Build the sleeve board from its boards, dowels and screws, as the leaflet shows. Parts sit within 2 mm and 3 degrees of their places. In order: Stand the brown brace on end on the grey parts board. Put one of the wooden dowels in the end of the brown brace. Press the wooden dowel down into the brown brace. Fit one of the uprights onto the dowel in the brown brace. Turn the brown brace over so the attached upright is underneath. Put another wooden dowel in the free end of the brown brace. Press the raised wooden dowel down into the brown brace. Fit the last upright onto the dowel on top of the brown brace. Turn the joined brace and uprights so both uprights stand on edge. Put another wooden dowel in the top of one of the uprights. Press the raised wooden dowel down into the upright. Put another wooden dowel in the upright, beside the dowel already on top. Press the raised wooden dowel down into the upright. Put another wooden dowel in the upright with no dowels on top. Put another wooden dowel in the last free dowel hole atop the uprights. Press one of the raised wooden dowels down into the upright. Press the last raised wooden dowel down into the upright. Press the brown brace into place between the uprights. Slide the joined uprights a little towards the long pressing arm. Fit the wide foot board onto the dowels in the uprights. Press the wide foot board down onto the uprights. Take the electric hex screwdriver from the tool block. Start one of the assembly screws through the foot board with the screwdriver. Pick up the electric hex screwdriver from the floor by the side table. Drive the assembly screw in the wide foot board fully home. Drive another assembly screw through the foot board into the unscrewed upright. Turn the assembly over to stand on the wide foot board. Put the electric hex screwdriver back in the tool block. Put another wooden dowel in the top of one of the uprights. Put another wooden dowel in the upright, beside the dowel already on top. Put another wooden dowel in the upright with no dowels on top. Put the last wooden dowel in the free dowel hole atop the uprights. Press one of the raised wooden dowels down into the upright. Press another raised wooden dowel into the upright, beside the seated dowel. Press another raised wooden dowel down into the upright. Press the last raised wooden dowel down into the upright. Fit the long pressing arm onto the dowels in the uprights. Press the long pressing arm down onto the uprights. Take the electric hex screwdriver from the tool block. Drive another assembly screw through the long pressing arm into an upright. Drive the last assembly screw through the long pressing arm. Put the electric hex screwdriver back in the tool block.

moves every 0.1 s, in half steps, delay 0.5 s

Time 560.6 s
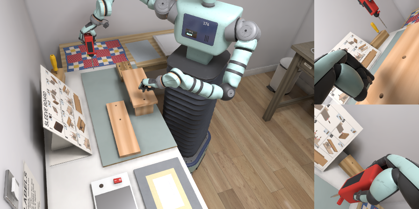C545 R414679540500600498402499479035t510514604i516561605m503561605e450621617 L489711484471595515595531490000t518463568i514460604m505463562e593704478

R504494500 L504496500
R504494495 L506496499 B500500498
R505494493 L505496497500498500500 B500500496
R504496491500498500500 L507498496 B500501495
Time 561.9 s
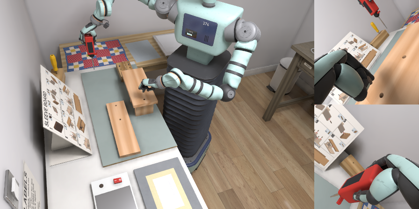C545 R414679540500600498402500478035t512514604i516561605m503561605e449625617 L490711484471595515595530490000t518463568i514460604m505463562e593704476

R507494464498492501500 L519498484500494500500 B500502482
R505496460498494501500 L519498482500492500500 B499502481
R505494460500494500500 L518496480500492500500 B499502480
R506494459500492500500 L521496481500492500500 B499502480
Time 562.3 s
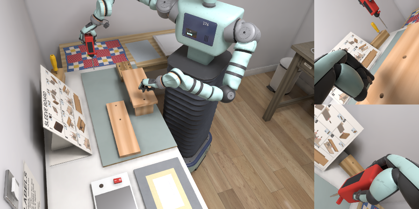C545 R414679540500600498402499478035t512513604i516561605m503561605e449629618 L490711484471594515595531490000t518463568i514460604m505463562e593705475

R507494457500490500500 L523498480500492500500 B499502479
R507494457499490503500e485512462 L522498478500492500500 B499502478
R508494454499492503500 L522498478500490500500 B500503477
R507494452500492500500 L522496478500490500500 B500503477
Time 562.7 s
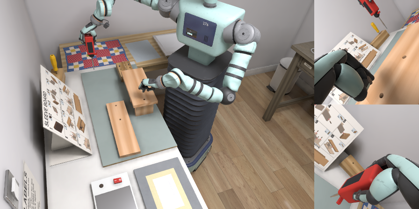C545 R414679540500600498402500479035t512514604i516561605m503561605e450633618 L489711484471594515595531490000t518463568i514460604m505463562e593706472

R506494450500490500500 L523496475500490500500 B499502477
R507494452498490501500 L524498477500490500500e520508502 B499502477
R506494455498490501500 L525496479500492500500 B499503476
R507494452500490500500 L524498477500492500500 B499503476
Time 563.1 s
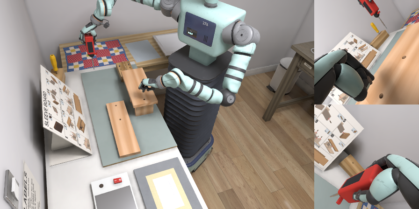C545 R414679540500600498402499479035t512514604i516561605m503561605e451637617 L489711485471594515595531490000t518463568i514460604m505463562e593707470

R507492449500490500500 L525498476500490500500 B499503476
R506494450498490501500 L524498474500490500500 B499503476
R507494452499490503500 L523496475500490500500 B499502476
R507494452501492502500 L522496478500490500500 B500502477
